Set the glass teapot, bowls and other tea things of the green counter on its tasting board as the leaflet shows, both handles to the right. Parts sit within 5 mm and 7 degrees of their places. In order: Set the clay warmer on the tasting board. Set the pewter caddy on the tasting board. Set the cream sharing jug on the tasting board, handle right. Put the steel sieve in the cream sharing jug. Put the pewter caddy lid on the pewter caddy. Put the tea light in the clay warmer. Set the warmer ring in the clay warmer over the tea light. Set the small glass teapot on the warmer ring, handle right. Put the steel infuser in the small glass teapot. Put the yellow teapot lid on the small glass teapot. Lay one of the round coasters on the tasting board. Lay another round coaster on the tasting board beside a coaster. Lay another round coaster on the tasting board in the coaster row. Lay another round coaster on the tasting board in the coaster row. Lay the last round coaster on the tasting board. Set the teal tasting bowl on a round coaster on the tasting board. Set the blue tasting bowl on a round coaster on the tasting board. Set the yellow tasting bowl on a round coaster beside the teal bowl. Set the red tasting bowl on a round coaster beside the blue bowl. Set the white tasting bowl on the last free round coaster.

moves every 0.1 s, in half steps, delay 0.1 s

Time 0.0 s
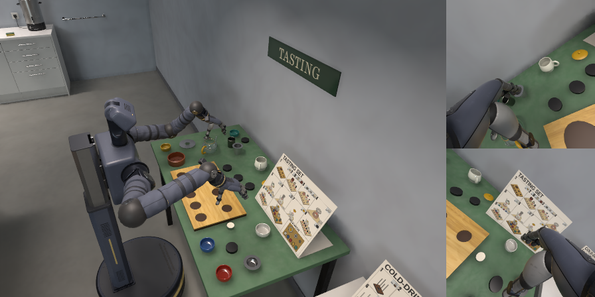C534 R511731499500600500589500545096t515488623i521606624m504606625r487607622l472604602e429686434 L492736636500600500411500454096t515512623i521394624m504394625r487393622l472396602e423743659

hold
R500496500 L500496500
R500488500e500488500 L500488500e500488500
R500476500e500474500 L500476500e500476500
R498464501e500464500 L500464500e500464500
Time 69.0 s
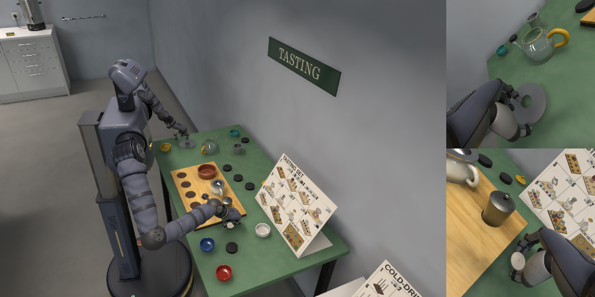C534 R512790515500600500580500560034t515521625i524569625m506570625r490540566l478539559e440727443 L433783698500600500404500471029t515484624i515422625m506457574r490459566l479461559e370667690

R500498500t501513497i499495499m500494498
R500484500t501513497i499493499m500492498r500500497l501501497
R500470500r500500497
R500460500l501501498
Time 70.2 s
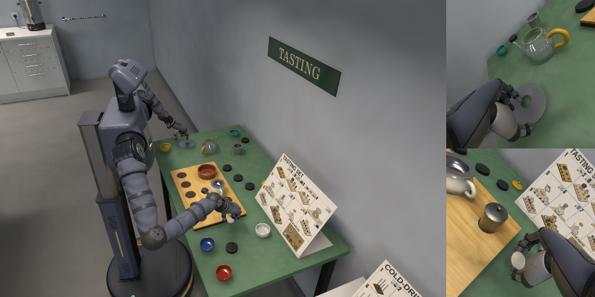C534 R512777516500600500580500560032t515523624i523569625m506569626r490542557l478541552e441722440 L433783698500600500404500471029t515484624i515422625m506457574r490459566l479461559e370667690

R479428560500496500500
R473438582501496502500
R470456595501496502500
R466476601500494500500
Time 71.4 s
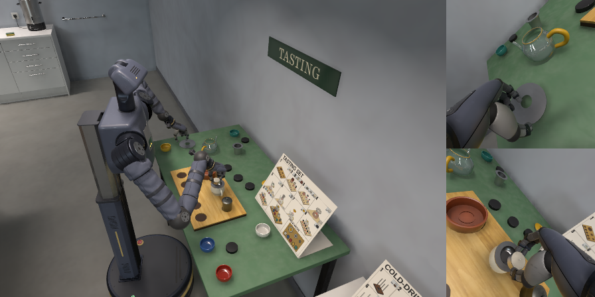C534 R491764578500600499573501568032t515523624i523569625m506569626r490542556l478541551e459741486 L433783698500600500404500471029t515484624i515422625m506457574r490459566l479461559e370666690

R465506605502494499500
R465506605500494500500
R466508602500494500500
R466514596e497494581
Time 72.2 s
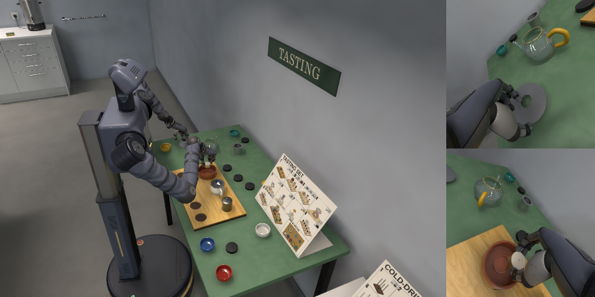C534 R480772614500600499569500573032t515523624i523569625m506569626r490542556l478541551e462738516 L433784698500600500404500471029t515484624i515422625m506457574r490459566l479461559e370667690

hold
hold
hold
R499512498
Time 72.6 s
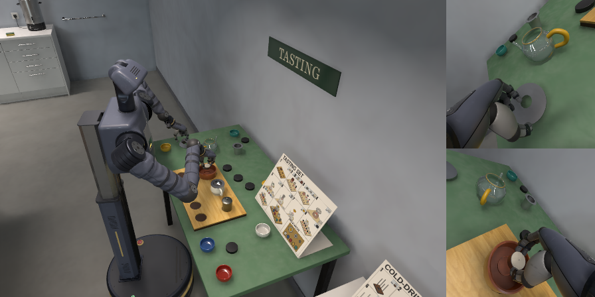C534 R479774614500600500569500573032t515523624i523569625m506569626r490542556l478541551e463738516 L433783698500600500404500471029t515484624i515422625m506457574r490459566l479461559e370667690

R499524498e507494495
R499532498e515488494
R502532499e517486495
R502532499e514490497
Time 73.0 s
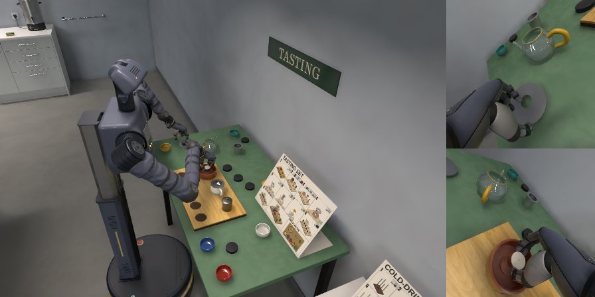C534 R479779614500600500569500573032t515523624i523569625m506569626r490542556l478541551e465736515 L433783698500600500404500471029t515484624i515422625m506457574r490459566l479461559e370667690

R500524500e510492498
R499516498
R499510498
hold
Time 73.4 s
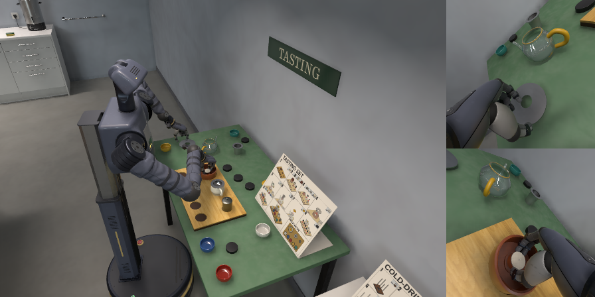C534 R479784614500600500569500573032t515523624i523569625m506569626r490542556l478541551e466736515 L433783698500600500404500471029t515484624i515422625m506457574r490459566l479461559e370667690

hold
hold
R500498500t501507499i500497499m500496499
R500496500t500501500i500501500m500501500
R500494500t500499500i500502500m500502500
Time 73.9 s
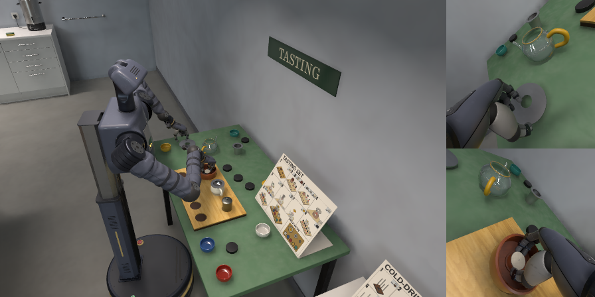C534 R479784614500600500569500573033t515522624i524569625m506569626r490542556l478541551e466736515 L433783698500600500404500471029t515484624i515422625m506457574r490459566l479461559e370667690

R499490498t500497500i500503500m500503500
R499470498t500496500i500504500m500504500
R500448500t500495500i500505500m500506500r500499502l500500502e528472504
R500438500t500498500i500504500r500497503l500499504e539458506
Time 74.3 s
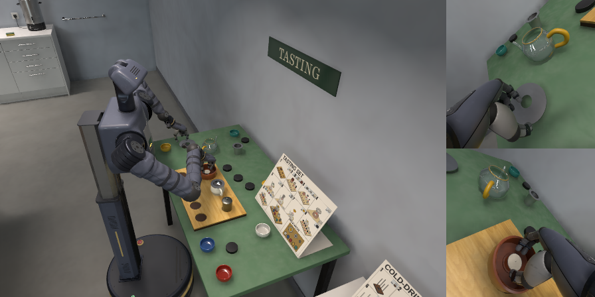C534 R479777614500600501569500573042t515518624i524574625m506574626r490542556l478541552e468733515 L433783698500600500404500471029t515484624i515422625m506457574r490459566l479461559e370667690

R500444500m500502500r500499506l500499503e530464505
R500466500m500500499r500499504l501498503
Rr500500503l501499503
Rr500500502l501499503
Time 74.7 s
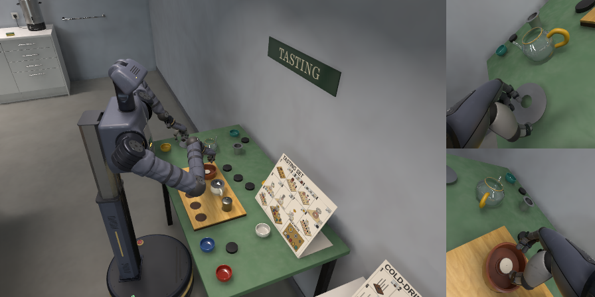C534 R479770614500600500569500573044t515517624i524576625m506576625r490540563l479539558e472728515 L433783698500600500404500471029t515484624i515422625m506457574r490459566l479461559e370667690

Rr500500502
Rr500500502l500500502
Rr500500502 Lt500503501i500496501
Rr500500502 Lt500512501i500487501
Lt500520501i500478500
Lt500523499i501479498
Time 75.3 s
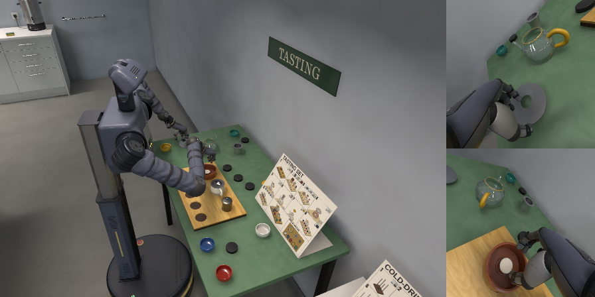C534 R479770614500600500569500573044t515517624i524576625m506576625r490540566l479539559e472728515 L433783698500600500404500471042t515491625i515413627m506457574r490459566l479461559e370666690

Lt500517497i501486497
hold
hold
hold
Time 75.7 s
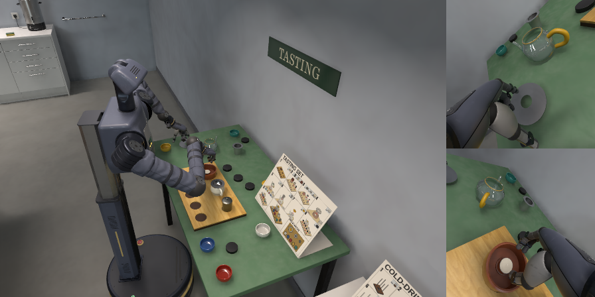C534 R479770614500600500569500573044t515517624i524576625m506576625r490540566l479539559e472728515 L433783698500600500404500471071t515512623i515395624m506457574r490459566l479461559e370666690

L500502500t500491501i500504501
L500504500t500484501i500511501
L500506500t500484498i500512501
L500508500t500487491i500510499
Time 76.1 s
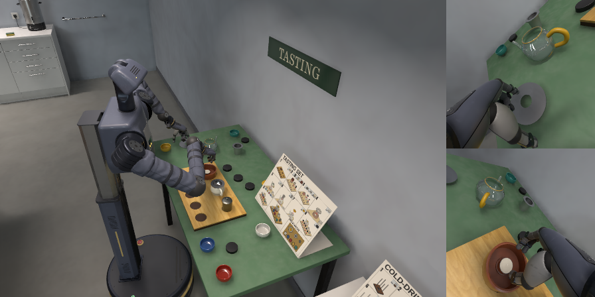C534 R479770614500600500569500573044t515517624i524576625m506576625r490540566l479539559e472728515 L433784698500600500404500471055t515500624i515404626m506457574r490459566l479461559e370667690

L500520500t501487483i500511489
L497532499i500512483
L500538500i501509485
L500536500t500497498i500499502r500500499
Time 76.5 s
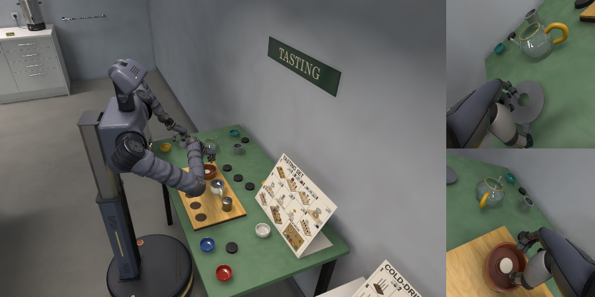C534 R479770614500600500569500573044t515517624i524576625m506576625r490540566l479539559e472728515 L433789698500600500404500471032t516485608i516420612m506457574r490459566l479461559e373672691

L500534500t500494499i500502503m500500498r500500498l500500499e534520510
R499500498 L500530500t500499500i500501498m499500500r500501500l500500501e539516510
L499518498t500498500i501505494m500500499r500500499l500500499e526508506
L495510498t500499500i501504497m500500497r500500497l500499498
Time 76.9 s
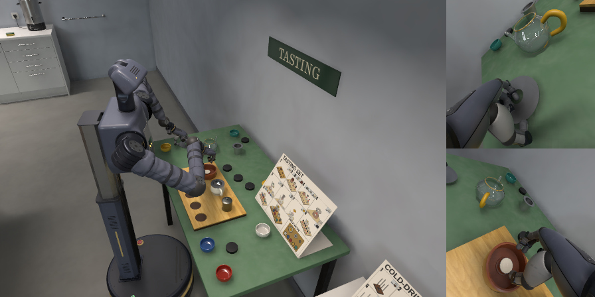C534 R479770614500600500569500573044t515517624i524576625m506576625r490540566l479539559e472728515 L433796698501600500404501471028t516481607i516422610m506457573r490460566l479461559e379675693

Lt500502500i500500498m500500501r500500501l500500501
Lt500499500i500501499
Lt500499499i500503499m500500502r500500502l500500501
Lt500496499i501506499m500500499r500500498l500500499
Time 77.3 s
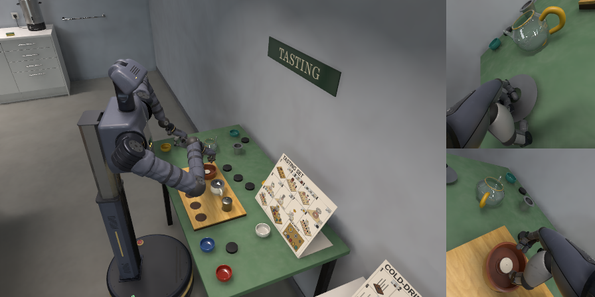C534 R479770614500600500569500573044t515517624i524576625m506576625r490540566l479539559e472728515 L433796698500600500404500471026t516481607i516424607m506457574r491460566l479461560e380675693

Lt500494498i501507498m500500497l501500497
Lt501496499i501505499m500500497r500500497l501499497
Lt501495499i501504499m500500497r500500497
Lm500500497l501500498
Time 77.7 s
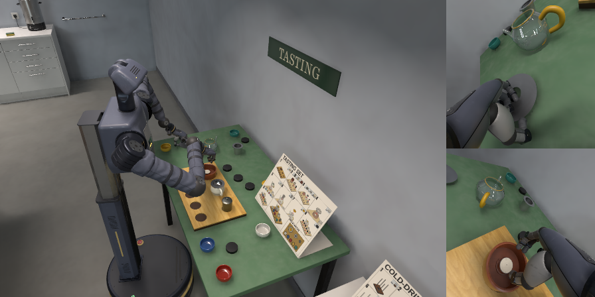C534 R479770614500600500569500573044t515517624i524576625m506576625r490540566l479539559e472728515 L433796698500600500404500471020t517477606i517429606m506457571r491460563l479460557e380675693

Lt500494499i500506499m500500497r499500497l500500498
Lm500500497l500500498
Lt500494499i501507499m500500497r500500497l500500498
L500498500m500500497r500499497l500499498
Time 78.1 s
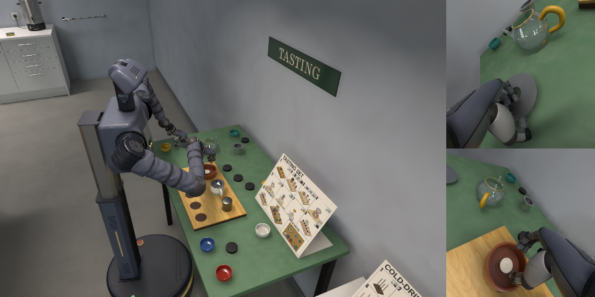C534 R479770614500600500569500573044t515517624i524576625m506576625r490540566l479539559e472728515 L433796698500600500404500471018t517476606i517430607m506457567r490460560l479460554e380675693

L500486500t500493498i501507498m500500497l500499498
L500472500l500499498
L500460500m500499498r500499499
L499456498
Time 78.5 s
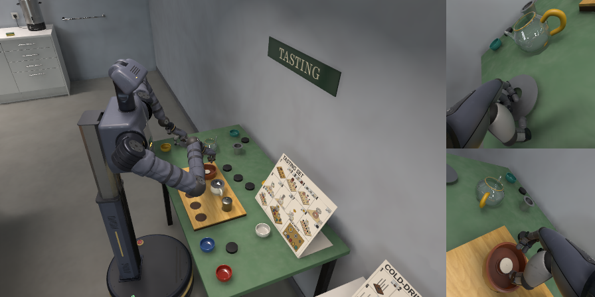C534 R479770614500600500569500573044t515517624i524576625m506576625r490540566l479539559e472728515 L433791698500600500404500471018t516476606i517430608m506456564r490459557l478459552e375672692

L499470498
L502488499m500499499r500499499l500499499
hold
hold
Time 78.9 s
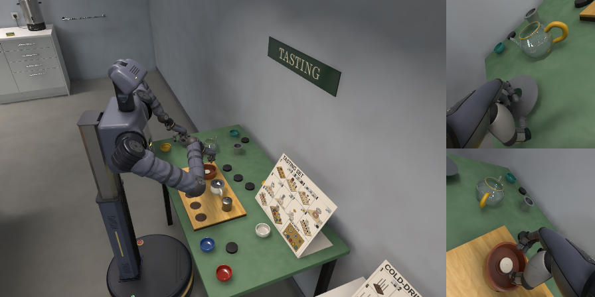C534 R479770614500600500569500573044t515517624i524576625m506576625r490540566l479539559e472728515 L433788698500600500404500471019t516476606i517430608m506455563r490458556l478458551e372669691

R505474491 L501486497
R511450478 L503470492
R526446453 L509458479500502500500
R540456428 L518452465500504500500
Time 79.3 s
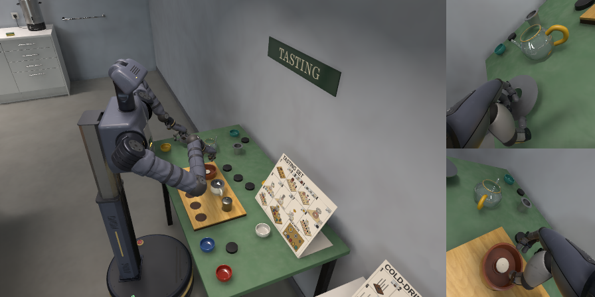C534 R481763611500600500569500573044t515517624i524576625m506576625r490540566l479539559e475726511 L433784697500600500404500471019t516476606i517430608m506455562r490458556l478458551e371665690

R551464412e526476416 L531446449500506500500
R554468409 L543444435500508500500
R553470407 L553450429500510500500
R551472408 L560458426500512500500
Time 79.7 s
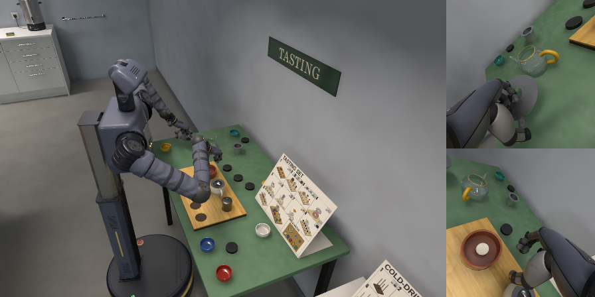C534 R493755590500600500569500573044t515517624i524576625m506576625r490540566l479539559e479721492 L442771683500600500403500477019t516476606i517430608m506455562r490458556l478458551e376656690

R552472410 L563472422499512498500
R552472410 L567486421499510498500
R552472410e493462414 L569494420499510498500
R552474410e490458418 L566498419500512500500
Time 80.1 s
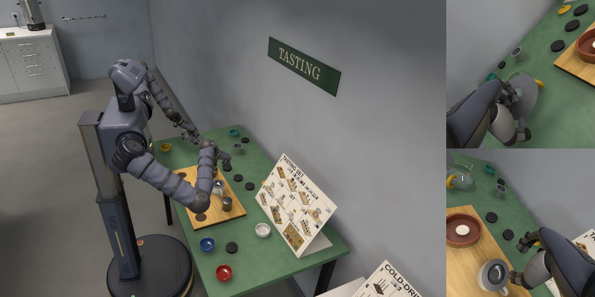C534 R502749572500600500569500573044t515517624i524576625m506576625r490540566l479539559e478714472 L454768668500600500401500484019t516476606i517430608m506455562r490458556l478458551e385661693

R549484413 L563500416500512500500
R542500424 L557500412499512498500
R530522447 L548500407499512498500
R518536469 L541500405502512499500
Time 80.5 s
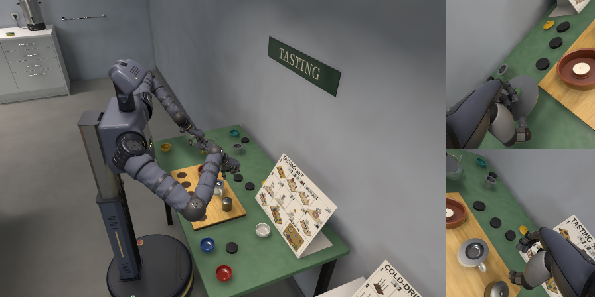C534 R512747555500600500569500573044t515517624i524576625m506576625r490540566l479539559e474710459 L467768650500600500400500493019t516476606i517430608m506455562r490458556l478458551e393680695

R507528486 L531500401502512499500
L519500399499510498500
L505502407499510498500
L495504420500508500500
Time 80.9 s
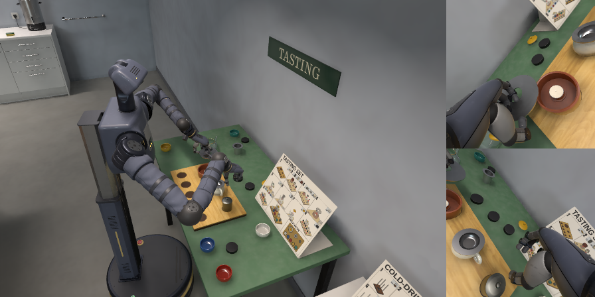C534 R514752552500600500569500573044t515517624i524576625m506576625r490540566l479539559e472711458 L473768628500600500400500501019t516476606i517430608m506455562r490458556l478458551e401701691

R498500501 L491516437500506500500
L491530452t501494499r499499500
L493536473500502500500
L495532489
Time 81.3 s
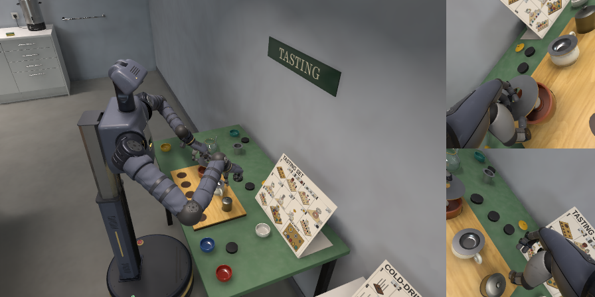C534 R514752552500600500569500573044t515517624i524576625m506576625r490540566l479539559e472711458 L471773616500600500400500505019t516476606i517430608m506455562r490457556l478458550e405712686

L498518496
hold
hold
hold
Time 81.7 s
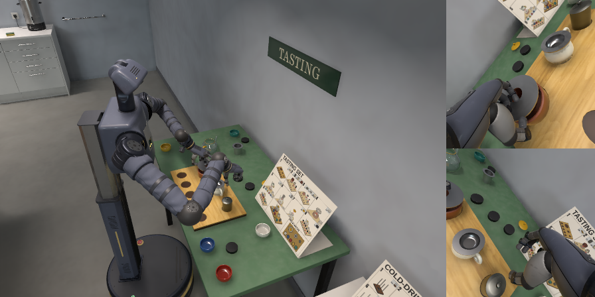C534 R514752552500600500569500573044t515517624i524576625m506576625r490540566l479539559e472711458 L471776615500600500400500505019t517476606i517430608m506455562r490457556l478458550e405714685

L498508501
L497518503
L496522502
L498518501
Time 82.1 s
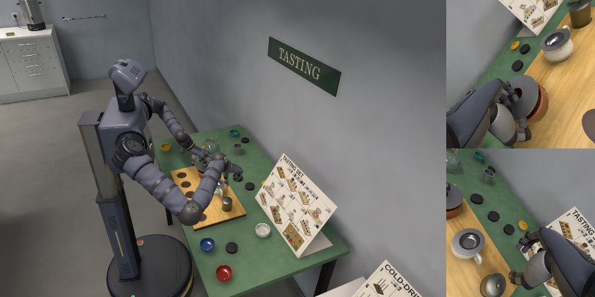C534 R514752552500600500569500573044t515517624i524576625m506576625r490540566l479539559e472711458 L470779615500600500400500505019t517476606i517430608m506455562r490457556l478458550e404715685

L500516500
L502514499
L501510497
L501508497
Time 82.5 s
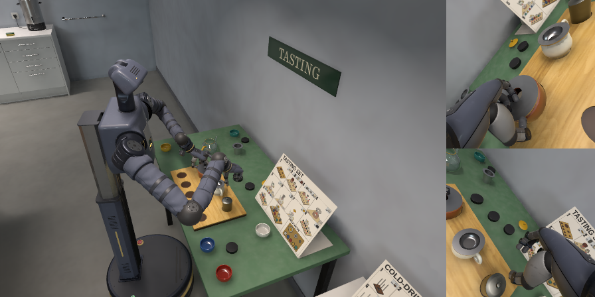C534 R514752552500600500569500573044t515517624i524576625m506576625r490540566l479539559e472711458 L470782615500600500400500505019t517476606i517430608m506455562r490457556l478458550e404716684

hold
hold
Lt500494499i501508496
hold
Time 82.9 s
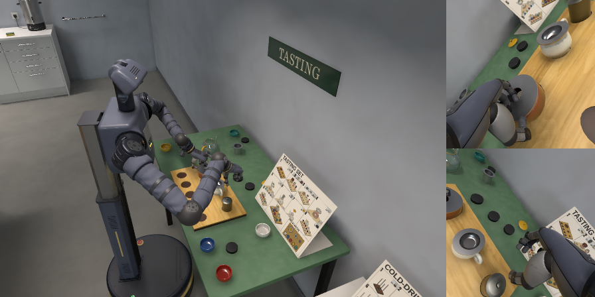C534 R514752552500600500569500573044t515517624i524576625m506576625r490540566l479539559e472711458 L470783615500600500400500505019t516476606i517430607m506455562r490457556l478458550e404716684

L500500500
hold
hold
hold
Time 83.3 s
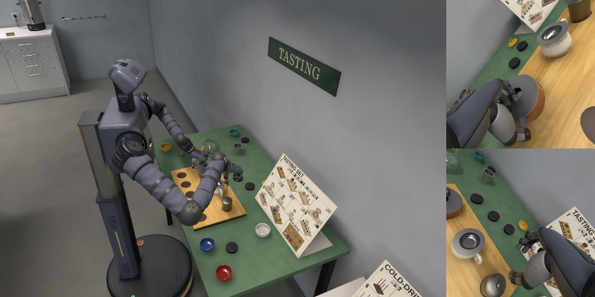C534 R514752552500600500569500573044t515517624i524576625m506576625r490540566l479539559e472711458 L470783615500600500400500505019t516476606i517430607m506455562r490457556l478458550e404717684

hold
L500500500
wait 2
Li501507497
Lt500497500i500503499
L500502500t500501500i500500501
L500504500t500502500i500499500
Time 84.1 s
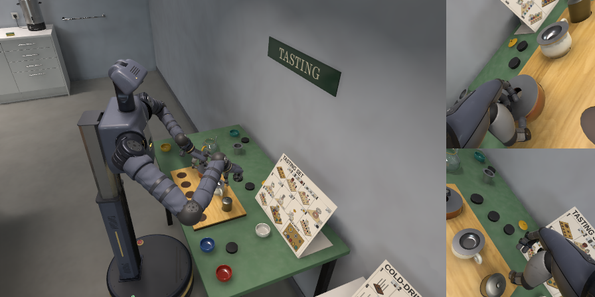C534 R514752552500600500569500573044t515517624i524576625m506576625r490540566l479539559e472711458 L470783615500600500400500505020t516476606i517429608m506455562r490457556l478458550e404717684

Lt500503500i500498499
Lt499504501i500497499
Lt498507502i499494500m500501503r500501502l500501502
Lt498508502m500502507r500503504l500501503
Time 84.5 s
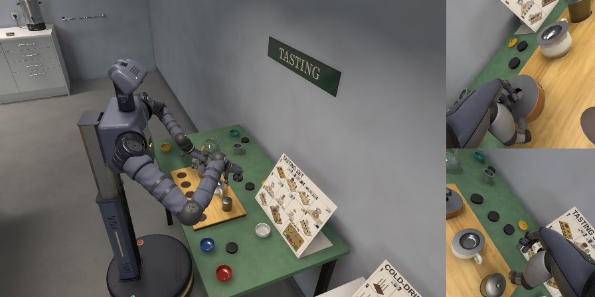C534 R514752552500600500569500573044t515517624i524576625m506576625r490540566l479539559e472711458 L471783615500600500400500505024t515479606i517425607m506455563r490457556l478458551e404717684

Lt498508501m500501508r500502507l501502506
Lt501502500m500501507l501501503
Lt502499500m500500505r500500504l501502503
L500484500l501501503
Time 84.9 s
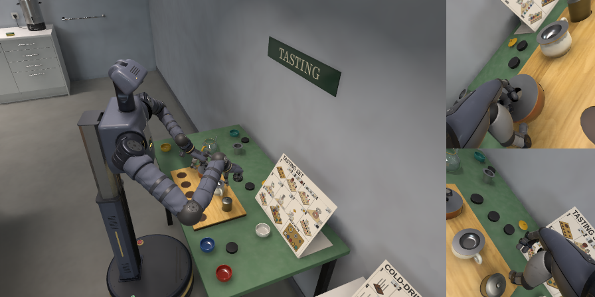C534 R514752552500600500569500573044t515517624i524576625m506576625r490540566l479539559e472711458 L470783615500600500400500505031t515485607i516422607m506457572r490459563l478460556e404717684

L500460500r500500502
L511444511m500500501r500500502
L526440526t500501500i500499501l500500501
L541444548t499506509i499491514l500500501
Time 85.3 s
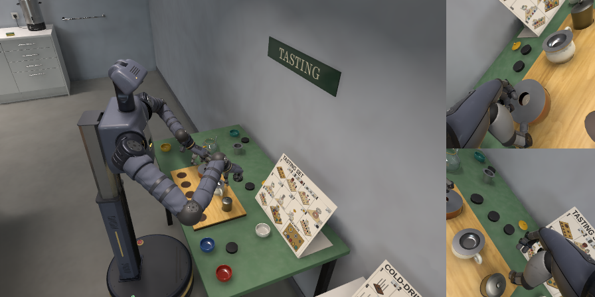C534 R514752552500600500569500573044t515517624i524576625m506576625r490540566l479539559e472711458 L473773617500600500400500505031t516485607i516422608m506457574r490460566l479461559e405711686

L546452570t499512516i499486518
L540462587500498500500t499523514i500481513
L529472598t498521506i501482502
L511476601500498500500t502514500
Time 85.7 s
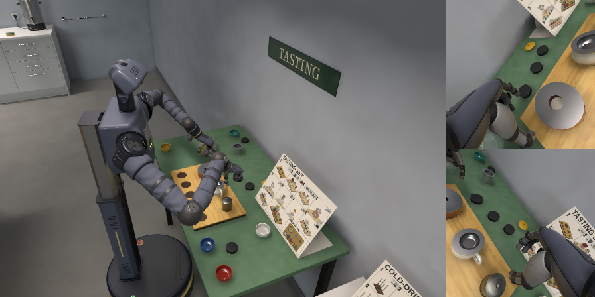C534 R514752552500600500569500573044t515517624i524576625m506576625r490540566l479539559e472711458 L482764638500600500400500505067t514509623i515397624m506457574r490460566l479461559e402696692

L492476601500496500500t501505499
L464474592t501502500
L439474579500496500500t499501500
L420474563
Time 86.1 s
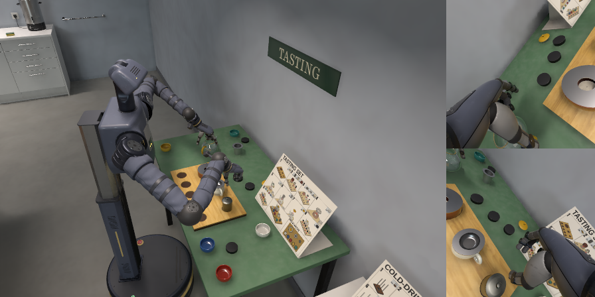C534 R514752552500600500569500573044t515517624i524576625m506576625r490540566l479539559e472711458 L473758657500600500400500502072t515512623i516394623m506457574r490460566l479461559e391673695

L411476552500498500500e440384479
L408488540500498500500e442412474
L412506534500496500500
L428524525
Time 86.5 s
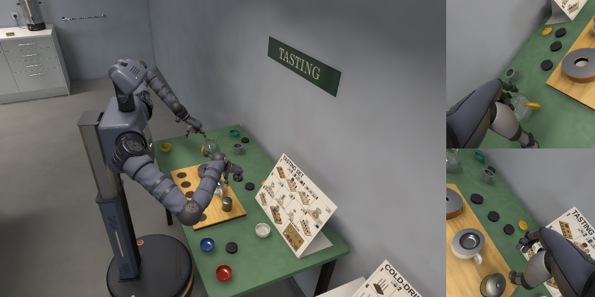C534 R514752552500600500569500573044t515517624i524576625m506576625r490540566l479539559e472711458 L456757665500600501400500500072t515512623i516394623m506457574r490460566l479461559e378654690

L453538513
L476534504
L492516501
L498504501
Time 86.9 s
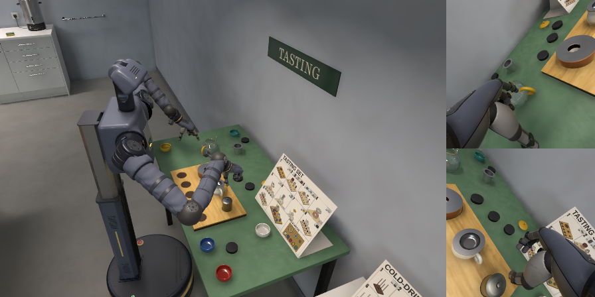C534 R514752552500600500569500573044t515517624i524576625m506576625r490540566l479539559e472711458 L449762666500600500400500500072t515512623i516394623m506457574r490460566l479461559e375656689

hold
hold
hold
hold
hold
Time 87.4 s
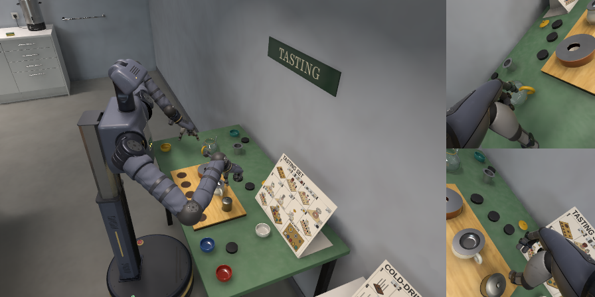C534 R514752552500600500569500573044t515517624i524576625m506576625r490540566l479539559e472711458 L449763666500600501400500500072t515512623i516394623m506457574r490460566l479461559e375656689

hold
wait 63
B500500499
B497500491
B492500478
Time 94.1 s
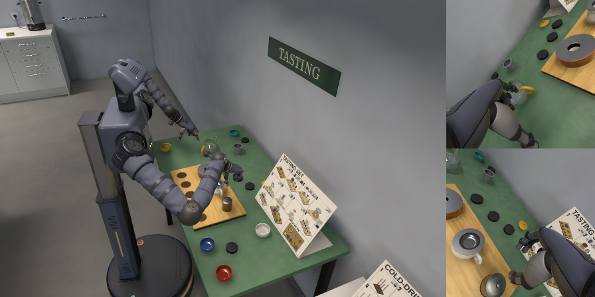C534 R514752552500600500569500573044t515517624i524576625m506576625r490540566l479539559e471711457 L449763666500600501400500500072t515512623i516394623m506457574r490460566l479461559e375656689

R498498496 L499498498 B487500463
L498496496 B483501450
B480501439
R498500496 L501500497 B478501432
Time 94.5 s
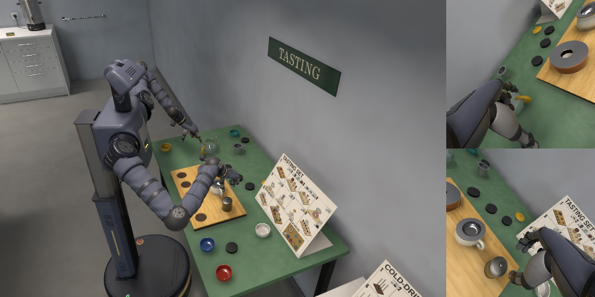C534 R506752536500600500577500563044t515517624i524576625m506576625r490540566l479539559e449711446 L457762657500600500401500512072t515512623i516394623m506457574r490460566l479461559e388656689

B476502429
L500500500 B475502427
B476502430
B478501436
